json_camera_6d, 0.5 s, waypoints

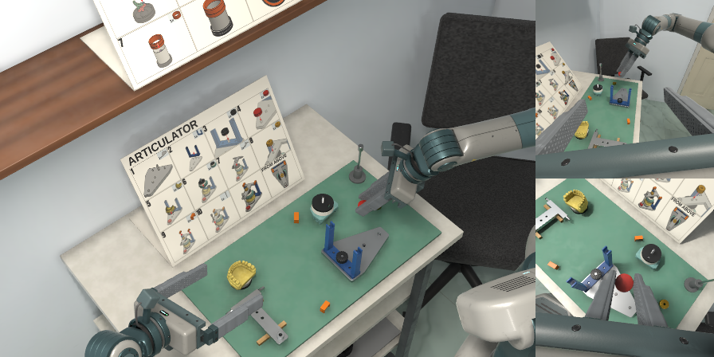R 217 57 1700, -50 44 75, 26 -75 61, 29. L -72 196 1362, 66 -32 68, 75 32 -58, 128. Camera 1522, -2 -64 -77
{"right": {"position": [0.217, 0.057, 1.700], "rotation": [-0.828, -0.499, -0.256, 0.260, -0.746, 0.613], "gripper": 0.029}, "left": {"position": [-0.072, 0.196, 1.362], "rotation": [0.030, -0.890, -0.455, 0.750, 0.321, -0.578], "gripper": 0.128}}

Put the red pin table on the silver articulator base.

{"right": {"position": [0.268, 0.094, 1.775], "rotation": [-0.856, -0.397, -0.331, 0.112, -0.768, 0.631], "gripper": 0.016}, "left": {"position": [-0.072, 0.196, 1.363], "rotation": [0.031, -0.890, -0.456, 0.751, 0.322, -0.577], "gripper": 0.128}}
